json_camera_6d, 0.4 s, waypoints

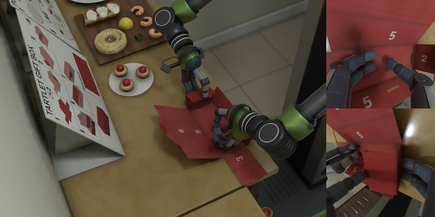R 110 -36 1246, 33 91 26, -32 -16 93, 57, tips 0 -33 132, 12 42 143, -12 41 143. L 153 65 1198, -38 26 89, -31 -94 15, 15, tips 0 17 145, 12 -16 147, -12 -15 146. Base. Camera 1014, -7 -62 -78
{"right": {"position": [0.110, -0.036, 1.246], "rotation": [-0.889, 0.390, -0.240, -0.321, -0.156, 0.934], "gripper": 0.057, "thumb": [0.000, -0.033, 0.132], "index": [0.012, 0.042, 0.143], "middle": [-0.012, 0.041, 0.143]}, "left": {"position": [0.153, 0.065, 1.198], "rotation": [-0.872, 0.223, -0.435, -0.313, -0.938, 0.147], "gripper": 0.015, "thumb": [0.000, 0.017, 0.145], "index": [0.012, -0.016, 0.147], "middle": [-0.012, -0.015, 0.146]}, "base": [0.000, 0.000, 0.000]}

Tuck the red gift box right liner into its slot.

{"right": {"position": [0.108, -0.034, 1.256], "rotation": [-0.889, 0.393, -0.235, -0.361, -0.284, 0.888], "gripper": 0.048, "thumb": [0.000, -0.024, 0.129], "index": [0.012, 0.038, 0.142], "middle": [-0.012, 0.038, 0.141]}, "left": {"position": [0.157, 0.069, 1.206], "rotation": [-0.874, 0.224, -0.432, -0.313, -0.938, 0.148], "gripper": 0.037, "thumb": [0.000, 0.018, 0.145], "index": [0.012, -0.016, 0.147], "middle": [-0.012, -0.058, 0.149]}, "base": [0.000, 0.000, 0.000]}
